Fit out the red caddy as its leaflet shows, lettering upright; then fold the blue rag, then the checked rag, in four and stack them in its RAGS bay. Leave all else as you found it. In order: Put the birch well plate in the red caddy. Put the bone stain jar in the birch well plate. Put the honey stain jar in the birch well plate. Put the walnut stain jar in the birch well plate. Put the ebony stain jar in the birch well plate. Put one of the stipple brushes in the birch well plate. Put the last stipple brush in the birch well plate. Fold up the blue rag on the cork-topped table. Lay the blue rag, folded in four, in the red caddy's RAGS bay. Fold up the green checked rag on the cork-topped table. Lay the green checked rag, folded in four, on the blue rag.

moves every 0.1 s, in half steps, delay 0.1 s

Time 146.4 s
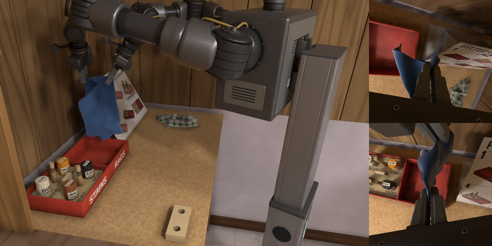C525 R426593530448585488478500597004e509527576 L403593534493595531517470594004e438520459

R500502500 L500502500
R501520503499500502500 L501520503
R501540503 L501540503
R499550491499500504500 L498550493
R495548479500500504500 L495548479
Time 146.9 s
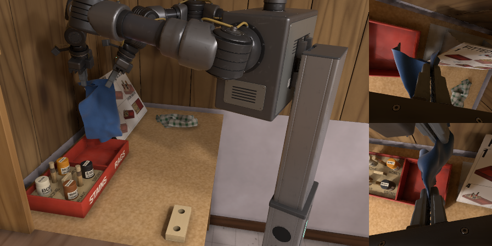C525 R426597530448584488478500597004e509530577 L403597534494595531517470594004e438523459

R495546462500500504500 L493544461
R492540452499500504500e487528472 L492540452
R492538448498500506500e486524469 L492538448
R493540450 L493540450
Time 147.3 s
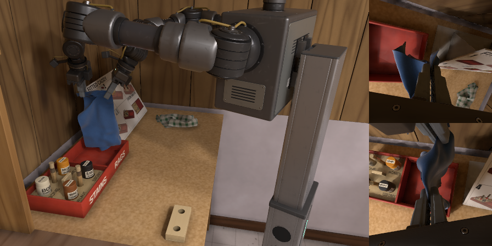C525 R425606524445583487478500597004e507537573 L402606528493595531517470594004e435529452

R494544453500500506500 L492546452e489518455
R493548450499500508500 L491548452e490520453
R492552448498500510500 L491552450
R492554448496500509500 L492554448
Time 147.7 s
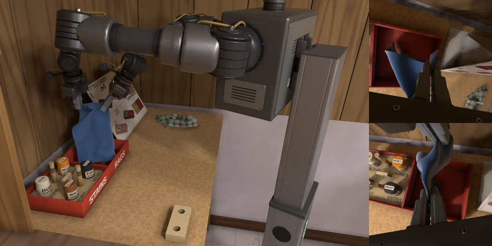C525 R423615513442580487478500597004e505544566 L400615517493595531517470594004e432533443

R492556448496500509500 L490556447
R492558452499500508500 L492560452
R495562457499500508500 L493562457
R494564459e502546456 L494564459
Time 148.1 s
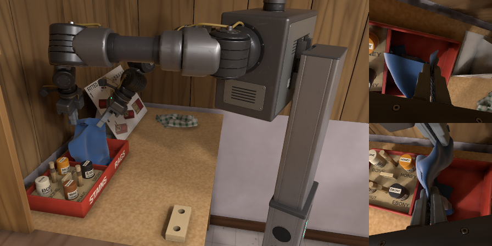C525 R421627503437577486478500598004e504554558 L398627507494595531517470594004e431540435

R495564462498498506500e501542453 L491566460
R495562462498500506500e506546455 L493564463
R496556466498500506500e510554461 L494556466
R497546473e514552469 L495544473
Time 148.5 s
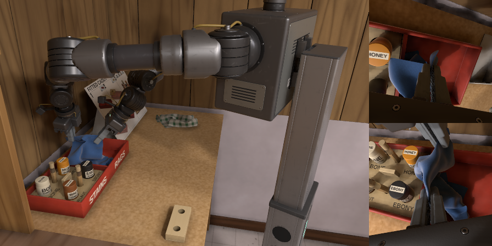C525 R420640495434574485478500597004e505564549 L397641499494595531517470594004e431548430

R499526487 L499526485
R501510496501500503500
hold
hold
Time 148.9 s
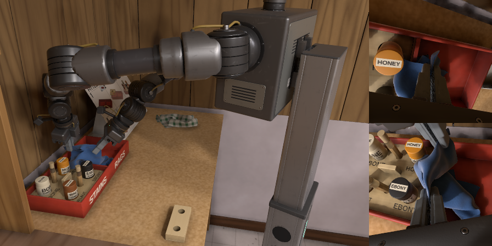C525 R419647491433573485478500597004e506571544 L396647495494595531517470594004e432551428

hold
hold
R503474510499500497500 L502474511
R505446521500500496500 L504446523
